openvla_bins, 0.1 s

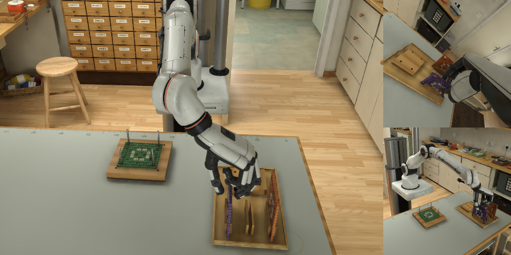R 95 152 935, -2 89 46, 100 5 -6, 24, tips 21 44 177, 34 89 178, 9 89 178, -14 57 94, -30 56 84. Base. Camera 772, 1 -83 -56

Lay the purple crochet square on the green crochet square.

128 128 128 128 128 128 34 129 131 128 128 125 128 128 126 128 128 128 128 128 128 128 128 128 128
